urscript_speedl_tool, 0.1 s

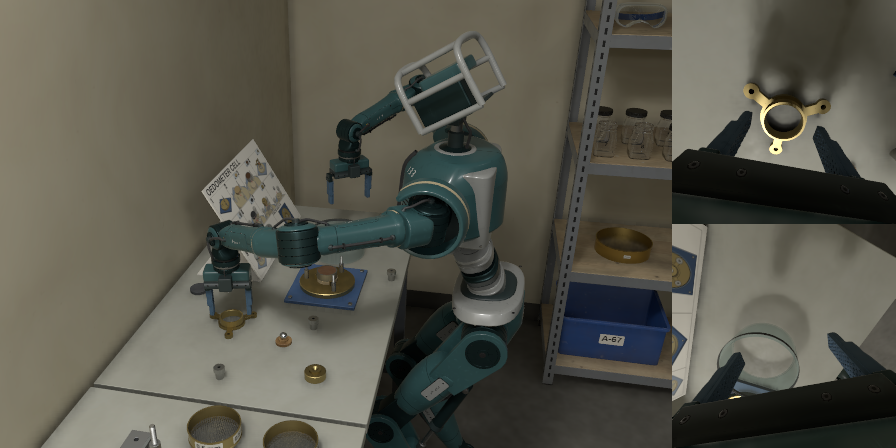R 34 849 1891, 0 100 0, 92 0 39, 110. L -270 948 1427, 1 100 -1, 100 -1 0, 81. Base. Camera 989, 0 45 89, 100 1 0

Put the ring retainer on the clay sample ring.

speedl(in_tool([0.000, 0.000, 0.000, 0.00, 0.00, 0.00]), a=5) # right
rq_move(0) # right
speedl(in_tool([-0.002, 0.003, 0.063, 0.00, 0.00, 0.00]), a=5) # left
rq_move(66) # left
set_base([0.000, 0.000, 0.00])
